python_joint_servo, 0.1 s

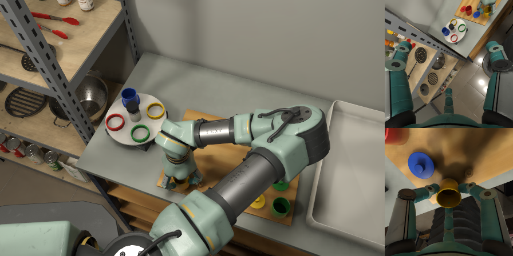R joints 91 57 -122 130 -133 78 46, 345 -270 888, -1 0 -100, -99 -17 1, 43, tips 0 -29 146, 25 14 146, -26 15 146. L joints 88 49 -37 141 -118 113 -89, 373 135 1263, 46 -51 -73, -80 -60 -8, 142, tips 0 82 147, 71 -41 147, -71 -41 147. Torso joints 435. Base. Camera -30 -308 1784, 52 0 -86, -5 -100 -3
right.servo_j([1.588, 0.988, -2.134, 2.271, -2.322, 1.367, 0.798])
right.gripper.move(0.043)
right.move_thumb(0.000, -0.029, 0.146)
right.move_index(0.025, 0.014, 0.146)
right.move_middle(-0.026, 0.015, 0.146)
left.servo_j([1.542, 0.857, -0.645, 2.457, -2.056, 1.978, -1.550])
left.gripper.move(0.142)
left.move_thumb(0.000, 0.082, 0.147)
left.move_index(0.071, -0.041, 0.147)
left.move_middle(-0.071, -0.041, 0.147)
torso.move(0.435)
base.move(0.000, 0.000, 0.000)

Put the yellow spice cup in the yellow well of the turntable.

right.servo_j([1.619, 0.993, -2.126, 2.285, -2.297, 1.388, 0.781])
right.gripper.move(0.028)
right.move_thumb(0.000, -0.022, 0.144)
right.move_index(0.015, 0.009, 0.143)
right.move_middle(-0.016, 0.010, 0.143)
